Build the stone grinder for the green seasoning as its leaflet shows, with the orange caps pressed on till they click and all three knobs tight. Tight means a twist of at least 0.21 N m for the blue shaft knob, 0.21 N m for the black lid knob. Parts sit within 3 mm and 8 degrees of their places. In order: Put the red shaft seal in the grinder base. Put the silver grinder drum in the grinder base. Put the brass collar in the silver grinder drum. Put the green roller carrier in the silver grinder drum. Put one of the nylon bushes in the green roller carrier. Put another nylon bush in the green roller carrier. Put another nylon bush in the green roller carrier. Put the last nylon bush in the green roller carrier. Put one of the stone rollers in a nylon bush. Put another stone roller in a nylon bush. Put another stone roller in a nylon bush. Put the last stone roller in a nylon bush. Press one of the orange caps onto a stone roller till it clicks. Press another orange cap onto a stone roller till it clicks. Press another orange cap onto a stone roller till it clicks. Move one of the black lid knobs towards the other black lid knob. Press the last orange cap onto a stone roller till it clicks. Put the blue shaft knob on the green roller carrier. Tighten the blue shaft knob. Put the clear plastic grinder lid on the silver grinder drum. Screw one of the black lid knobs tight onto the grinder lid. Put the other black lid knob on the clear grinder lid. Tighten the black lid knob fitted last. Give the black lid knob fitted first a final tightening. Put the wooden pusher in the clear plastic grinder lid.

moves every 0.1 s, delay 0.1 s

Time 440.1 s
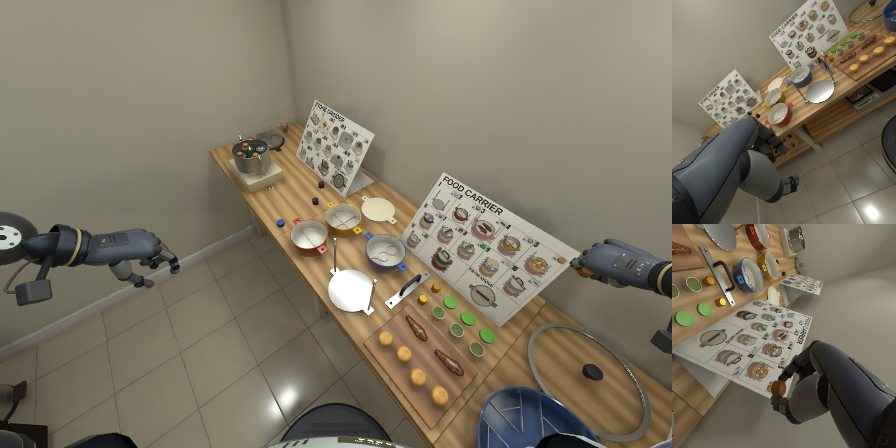C549 R640624323540583539431500572008t515530624i516561625m507545563r490543556l478542551e625596213 L410615314501600500424500435018t515477624i515429625m506457574r490459566l479461560e363545230 E500549

B499500568
R499500501 B499500572
R499500500 B499500577
L499499499 B499500580
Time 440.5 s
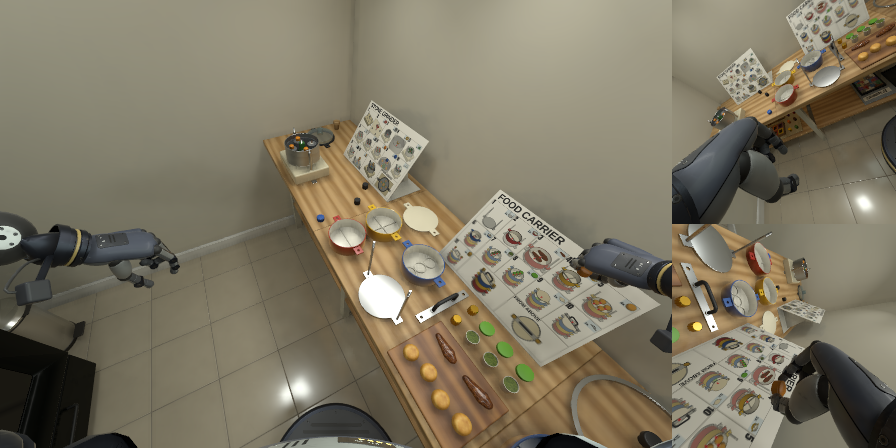C549 R640624323540583539431500572008t515530624i516561625m507545563r490543556l478542551e625596213 L410615314501600500424500435018t515477624i515429625m506457574r490459566l479461560e363545230 E500549

B499500581
B499500581
B499500579
B499501577
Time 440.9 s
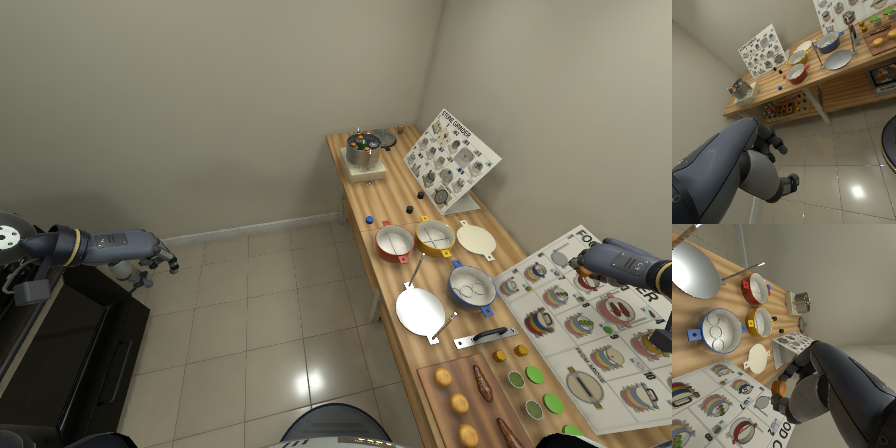C549 R640624323540583539431500572008t515530624i516561625m507545563r490543556l478542551e625596213 L410615314501600500424500435018t515477624i515429625m506457574r490459566l479461560e363545230 E500549

L500500499 B499501573
B498501568
B498501563
B499501557
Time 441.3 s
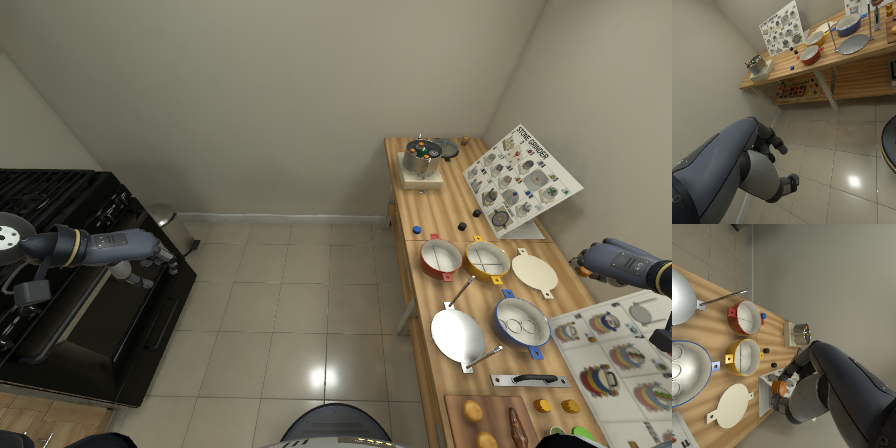C549 R640624323540583539431500572008t515530624i516561625m507545563r490543556l478542551e625596213 L410615314501600500424501435018t515477624i515429625m506457574r490459566l479461560e363545230 E500549

R501500499t502508499 L501500500 B499501549
L501500501 B499501538
B499501530
R501500499 L501499500 B499501521
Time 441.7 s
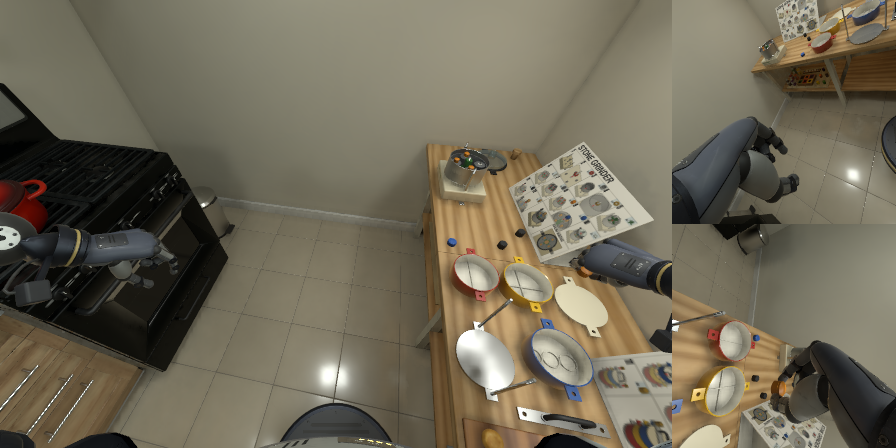C549 R640624323540583539431500572008t516529624i516561625m507545563r490543556l478542551e625596213 L410615314501600500424501435018t515477624i515429625m506457574r490459566l479461560e363545230 E500549

B500501511
R501500498 L501500501 B502501503
Rt500509497i501491497 L501500501 B506501499
B513501498
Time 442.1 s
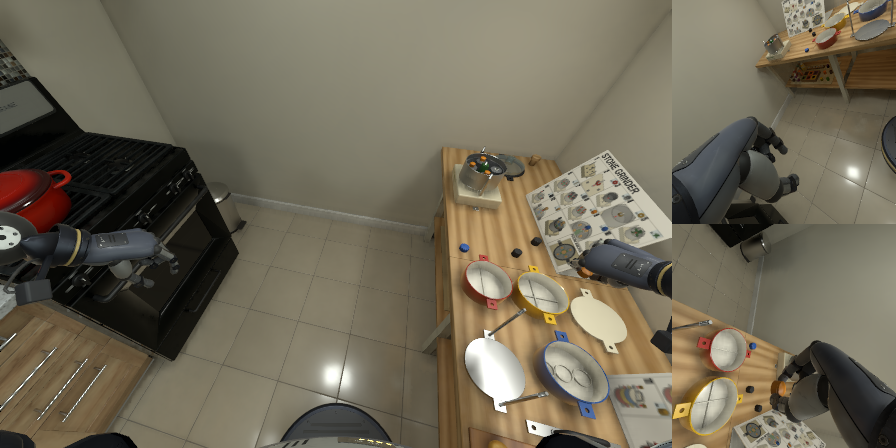C549 R641624323540583539431500572008t516529625i516561625m507545563r490543556l478542551e625596213 L410615315501600500424501435018t515477624i515429625m506457574r490459566l479461560e363545231 E500549

B521501496
B529500492
B536500489
B542500490
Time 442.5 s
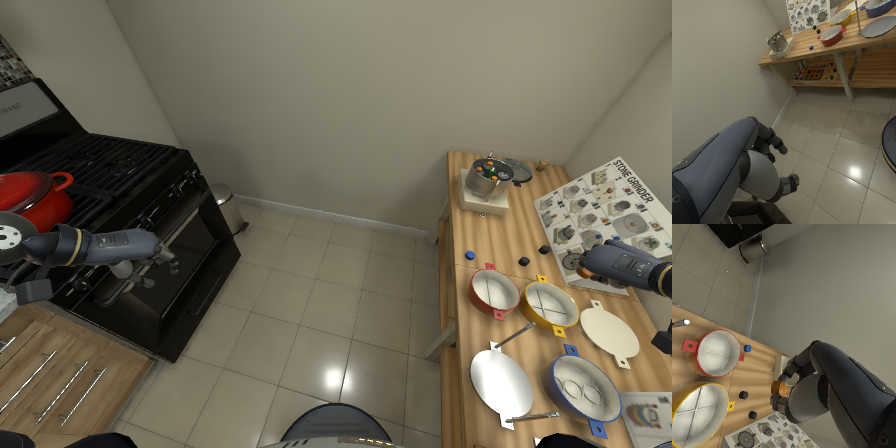C549 R641624323540583539431500572008t516530624i516561625m507545563r490543556l478542551e625596216 L410615315501600500424501435018t515477624i515429625m506457574r490459566l479461560e363545233 E500549

B548499490
B553499490
B558499492
R500500502 B562498493
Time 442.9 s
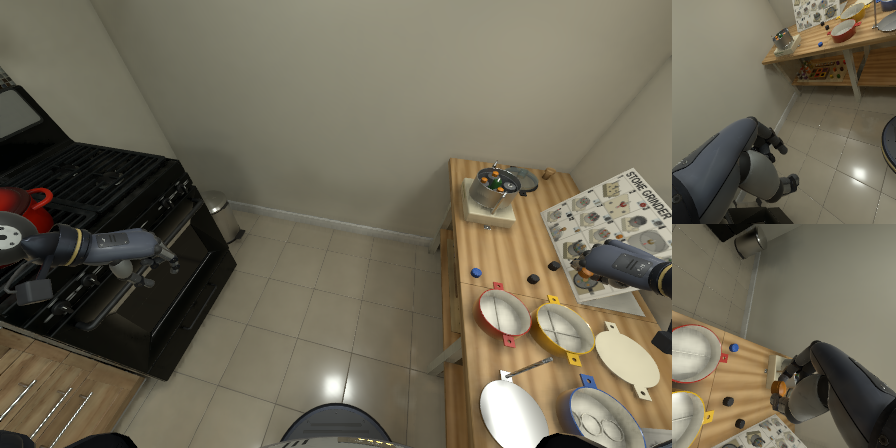C549 R641624323540583539431500572008t516530624i516561625m507545563r490543556l478542551e625596217 L410615315501600500424501435018t515477624i515429625m506457574r490459566l479461560e363545234 E500549

B566498493
B568498496
B570498498
B572498498
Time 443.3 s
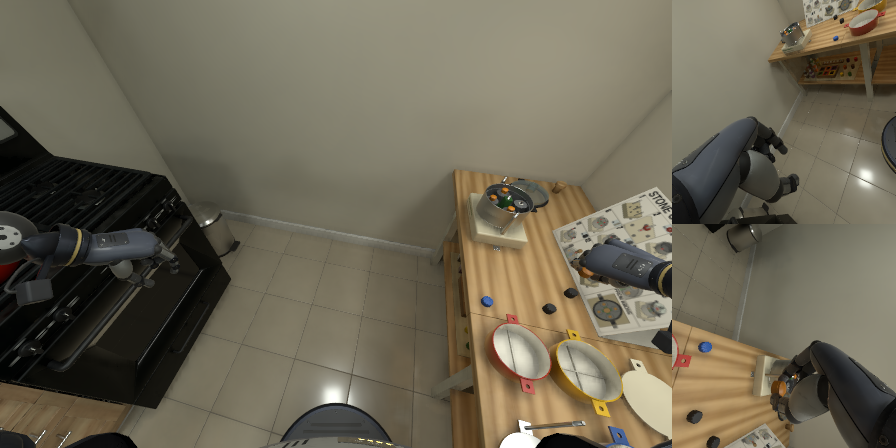C549 R641624322540583539431500572008t516530624i516561625m507545563r490543556l478542551e625596213 L410615314501600500424500435018t515477624i515429625m506457574r490459566l479461560e363545231 E500549

L500500500 B572498500
B571498501
B570499502
B569499503
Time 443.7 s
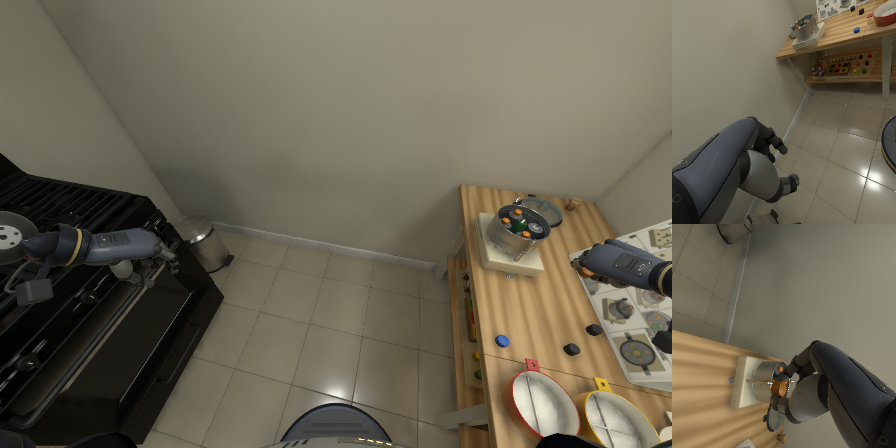C549 R641624322540583539431500572008t516530624i516561625m507545563r490543556l478542551e625596213 L410615314501600500424500435018t515477624i515429625m506457574r490459566l479461560e363545230 E500549

B566499502
B562499502
B558499503
B553499503
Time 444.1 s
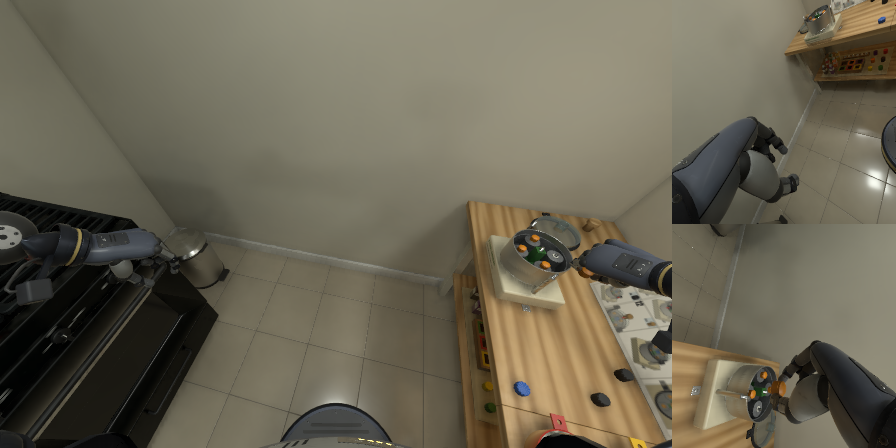C549 R641624322540583539431500572008t516530624i516561625m507545563r490543556l478542551e625596212 L410615314501600499424500435018t515477624i515429625m506457574r490459566l479461560e363545230 E500549

Rt499509498 B548499502
B542499502
B535499502
B528499502
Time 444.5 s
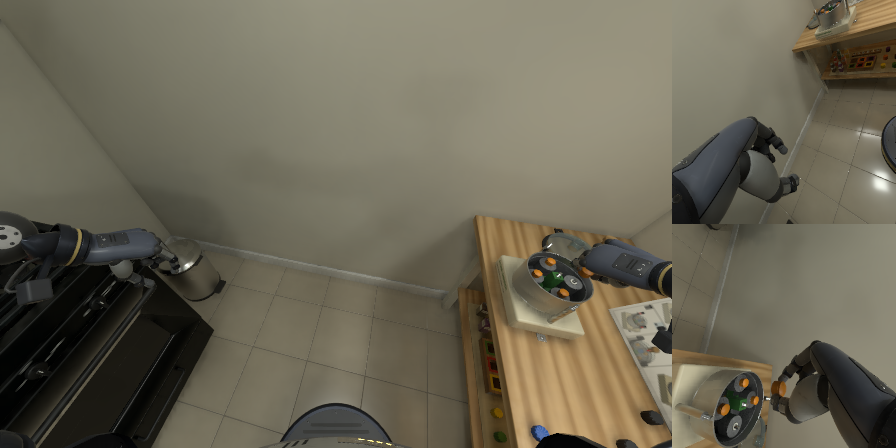C549 R641624322540583539431500572008t515529624i516561625m507545563r490543556l478542551e625596214 L410615314501600499424500435018t515477624i515429625m506457574r490459566l479461560e363545232 E500549

B522500503
B515500503
B507500501
B503500495
